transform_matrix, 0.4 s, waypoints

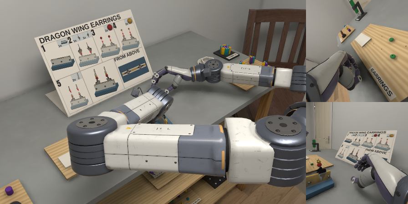R 684 114 54, 6 76 -64, 72 41 56, 30, tips 15 25 124, 21 69 125, 4 69 125, -12 70 122, -27 72 109. L 465 370 7, 0 7 -100, 3 -100 -7, 0, tips 18 -36 106, 19 -54 107, 7 -44 64, -10 -41 57, -21 -41 52. Base. Camera -148 599 715, 70 -39 -60, -48 -88 0
right matrix: -0.691 0.721 0.057 0.684 0.495 0.414 0.764 0.114 0.527 0.556 -0.643 0.054; gripper: 0.030; thumb: 0.015 0.025 0.124; index: 0.021 0.069 0.125; middle: 0.004 0.069 0.125; ring: -0.012 0.070 0.122; little: -0.027 0.072 0.109
left matrix: 1.000 0.030 -0.002 0.465 0.030 -0.997 0.075 0.370 0.000 -0.075 -0.997 0.007; gripper: 0.000; thumb: 0.018 -0.036 0.106; index: 0.019 -0.054 0.107; middle: 0.007 -0.044 0.064; ring: -0.010 -0.041 0.057; little: -0.021 -0.041 0.052
base: 0.000 0.000 0.000

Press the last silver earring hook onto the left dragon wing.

right thumb: 0.015 0.024 0.124; ring: -0.012 0.071 0.122
left matrix: 0.979 -0.203 0.015 0.479 -0.204 -0.976 0.073 0.351 0.000 -0.075 -0.997 0.027; thumb: 0.018 -0.040 0.104; index: 0.019 -0.050 0.105; middle: 0.007 -0.045 0.063; ring: -0.010 -0.043 0.056
